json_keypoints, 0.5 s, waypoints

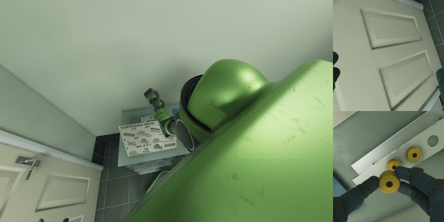R 487 -483 133, 1 1 -100, 92 40 1, 20, tips 0 -20 145, 12 17 147, -12 18 146. L 427 422 183, 68 18 -71, -68 -18 -71, 126, tips 0 75 145, 12 -74 147, -12 -74 147. Base. Head -52 55. Camera 78 -58 991, 35 -45 -82, -79 -61 0
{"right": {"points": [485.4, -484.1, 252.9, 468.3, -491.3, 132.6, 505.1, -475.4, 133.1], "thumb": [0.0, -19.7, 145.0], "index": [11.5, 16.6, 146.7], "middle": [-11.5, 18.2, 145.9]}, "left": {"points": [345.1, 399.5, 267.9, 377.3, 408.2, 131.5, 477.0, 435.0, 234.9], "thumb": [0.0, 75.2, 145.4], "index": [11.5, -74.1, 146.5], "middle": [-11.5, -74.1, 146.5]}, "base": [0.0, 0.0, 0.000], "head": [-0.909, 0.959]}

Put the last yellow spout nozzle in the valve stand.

{"right": {"points": [548.4, -419.2, 238.6, 539.4, -420.6, 118.3, 563.5, -413.5, 119.0], "thumb": [0.0, -7.8, 141.0], "index": [11.5, 5.6, 142.7], "middle": [-11.5, 9.2, 142.9]}, "left": {"points": [345.2, 399.6, 267.9, 377.5, 408.3, 131.4, 477.1, 435.1, 234.9]}, "head": [-0.907, 0.959]}
